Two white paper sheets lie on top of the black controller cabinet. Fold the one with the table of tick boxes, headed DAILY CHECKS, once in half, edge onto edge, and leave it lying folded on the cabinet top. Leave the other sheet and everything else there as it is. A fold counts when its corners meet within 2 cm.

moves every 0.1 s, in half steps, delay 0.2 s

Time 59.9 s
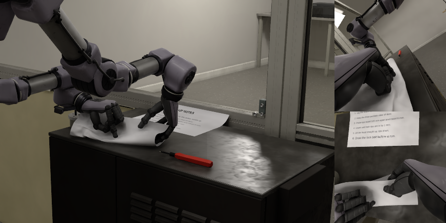C515 R483623661419559499552572545012t520539625i521552623m505580625r486578622l465579610e455569588 L460629659551582473428558539000t521456580i520453625m505457574r489460566l473462560e371586623

hold
hold
hold
Li500503499
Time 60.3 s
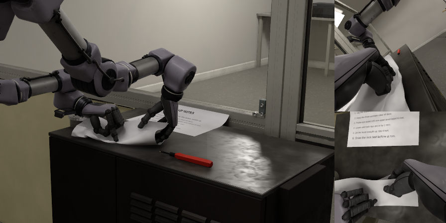C515 R483623661419559499552572545012t520539625i521552623m505580625r486578622l465579610e455569588 L461630659551582473428557539000t521456580i521451625m505457574r489460566l473462560e372586623

L498502499
Li500503499
L498500499i500503499
R497504497507500495500 L498484499500500503500i500504499
R494504495513500487500 L501468498502500504500
R491504492517500483500 L508462494502500504500i500501500
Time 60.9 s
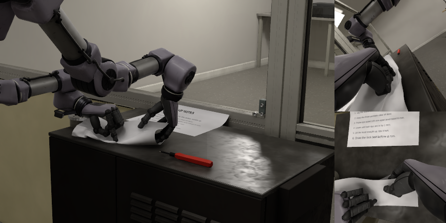C515 R483623661420560500553571546012t520539625i521552623m505580625r486578622l465578610e454570588 L460629659550582473427557539000t521456580i520454624m505457574r489460566l473462560e372586623

R489504491517500483500 L515464492502500504500i500498501
R492504494512500489500 L526476485
L535490480
L527510483
